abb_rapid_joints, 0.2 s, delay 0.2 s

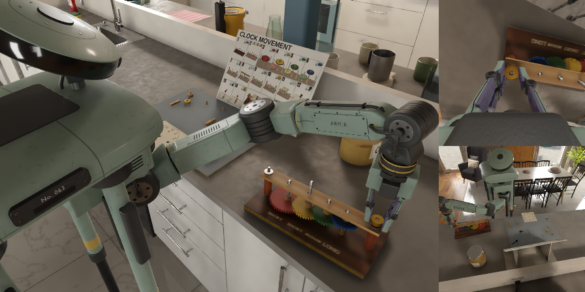R joints 30 107 74 66 -100 -111 69, 478 -536 128, 0 0 -100, -19 98 0, 26. Torso joints 616. Base. Camera -116 -616 719, 59 54 -60, 65 -76 -5
MoveAbsJ [30.2,107.2,74.4,65.8,-100.3,-110.9,68.8], vmax, fine, tool0;
g_MoveTo 25.6;
Set_torso [616.1];
Set_base [0.0,0.0,0.0];

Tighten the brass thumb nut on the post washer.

MoveAbsJ [30.2,107.3,74.4,65.6,-100.2,-111.0,122.8], vmax, fine, tool0;
g_MoveTo 21.8;
Set_torso [615.1];
